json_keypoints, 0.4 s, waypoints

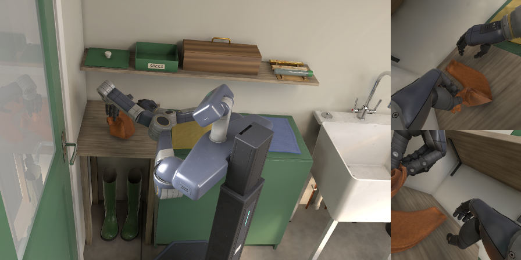R 625 -196 897, 62 -10 -78, 77 -14 63, 44, tips 15 17 124, 21 77 126, 4 77 125, -13 77 121, -27 78 109. L 636 -33 942, -4 7 -100, -53 85 8, 1, tips 14 -35 126, 20 -51 126, 5 -50 127, -12 -47 121, -27 -49 110. Base. Camera -534 1057 2098, 43 -67 -60, -79 -61 12
{"right": {"points": [550.8, -183.2, 990.0, 600.6, -191.4, 876.5, 649.8, -200.1, 916.8], "thumb": [15.1, 17.5, 124.1], "index": [21.1, 76.7, 125.5], "middle": [3.8, 76.5, 125.1], "ring": [-12.7, 76.8, 121.3], "little": [-27.3, 78.2, 109.1]}, "left": {"points": [641.8, -41.8, 1061.4, 630.9, -24.6, 942.7, 642.0, -42.4, 940.9], "thumb": [14.1, -34.7, 125.6], "index": [20.0, -51.5, 125.9], "middle": [4.9, -50.1, 127.0], "ring": [-12.5, -47.0, 121.4], "little": [-27.4, -49.1, 109.5]}, "base": [0.0, 0.0, 0.000]}

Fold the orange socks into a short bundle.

{"right": {"points": [550.8, -183.2, 990.1, 600.7, -191.4, 876.6, 649.7, -200.1, 916.9], "thumb": [15.1, 17.6, 124.1], "index": [21.2, 76.6, 125.8], "middle": [3.7, 76.6, 125.0], "ring": [-12.6, 76.3, 121.2], "little": [-27.3, 78.4, 109.1]}, "left": {"points": [661.3, -101.1, 1037.6, 654.0, -92.4, 917.7, 667.4, -107.6, 917.5], "thumb": [17.4, -57.1, 117.5], "index": [19.9, -38.6, 121.0], "middle": [4.8, -43.2, 123.0], "ring": [-12.5, -46.8, 121.4], "little": [-27.5, -49.9, 109.5]}, "base": [0.0, 0.2, 0.000]}
